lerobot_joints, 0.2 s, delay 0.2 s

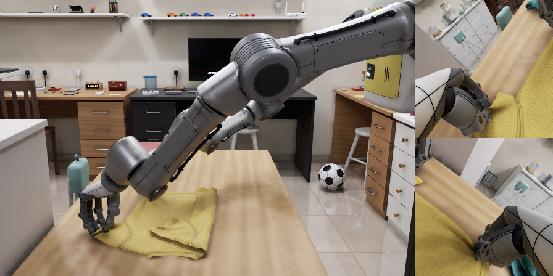R joints 45 25 -61 77 15 -64 69, 740 -97 778, 3 0 -100, 100 -5 3, 0, tips 17 42 135, 26 55 136, 7 55 136, -11 52 131. L joints 78 25 -137 47 39 12 88, 822 143 775, 3 -2 -100, -82 57 -4, 1, tips 18 -45 131, 25 -61 134, 7 -64 134, -11 -62 132. Torso joints 754. Base. Camera 562 1057 1222, 1 -97 -24, -100 -1 0
{"right_j1.pos": 45.4, "right_j2.pos": 24.7, "right_j3.pos": -61.0, "right_j4.pos": 77.4, "right_j5.pos": 15.4, "right_j6.pos": -63.8, "right_j7.pos": 69.1, "right_grip.pos": 0, "right_thumb_x.pos": 17.0, "right_thumb_y.pos": 42.2, "right_thumb_z.pos": 135.4, "right_index_x.pos": 25.6, "right_index_y.pos": 55.3, "right_index_z.pos": 135.8, "right_middle_x.pos": 7.0, "right_middle_y.pos": 55.3, "right_middle_z.pos": 136.3, "right_ring_x.pos": -11.1, "right_ring_y.pos": 51.9, "right_ring_z.pos": 131.5, "left_j1.pos": 78.2, "left_j2.pos": 25.4, "left_j3.pos": -136.6, "left_j4.pos": 47.1, "left_j5.pos": 39.0, "left_j6.pos": 11.7, "left_j7.pos": 87.6, "left_grip.pos": 1, "left_thumb_x.pos": 17.9, "left_thumb_y.pos": -45.0, "left_thumb_z.pos": 130.8, "left_index_x.pos": 24.6, "left_index_y.pos": -60.9, "left_index_z.pos": 133.8, "left_middle_x.pos": 6.6, "left_middle_y.pos": -63.7, "left_middle_z.pos": 133.9, "left_ring_x.pos": -11.0, "left_ring_y.pos": -61.6, "left_ring_z.pos": 131.5, "t1.pos": 754.1, "forward.pos": 0.0, "left.pos": 0.0, "turn_left.pos": 0.0}

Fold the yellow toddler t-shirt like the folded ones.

{"right_j1.pos": 45.2, "right_j2.pos": 25.3, "right_j3.pos": -60.6, "right_j4.pos": 79.6, "right_j5.pos": 15.4, "right_j6.pos": -65.4, "right_j7.pos": 69.1, "right_grip.pos": 0, "right_thumb_x.pos": 19.2, "right_thumb_y.pos": 61.9, "right_thumb_z.pos": 128.4, "right_index_x.pos": 22.6, "right_index_y.pos": 46.3, "right_index_z.pos": 132.3, "right_middle_x.pos": 6.2, "right_middle_y.pos": 49.9, "right_middle_z.pos": 133.3, "right_ring_x.pos": -11.1, "right_ring_y.pos": 51.9, "right_ring_z.pos": 131.4, "left_j1.pos": 80.2, "left_j2.pos": 28.7, "left_j3.pos": -133.9, "left_j4.pos": 53.2, "left_j5.pos": 37.2, "left_j6.pos": 8.7, "left_j7.pos": 86.8, "left_grip.pos": 0, "left_thumb_x.pos": 17.0, "left_thumb_y.pos": -49.4, "left_thumb_z.pos": 130.0, "left_index_x.pos": 23.5, "left_index_y.pos": -56.9, "left_index_z.pos": 132.8, "left_middle_x.pos": 6.6, "left_middle_y.pos": -62.1, "left_middle_z.pos": 133.9, "left_ring_x.pos": -11.0, "left_ring_y.pos": -61.0, "left_ring_z.pos": 131.5, "t1.pos": 754.0, "forward.pos": 0.1, "left.pos": 0.2, "turn_left.pos": 0.0}
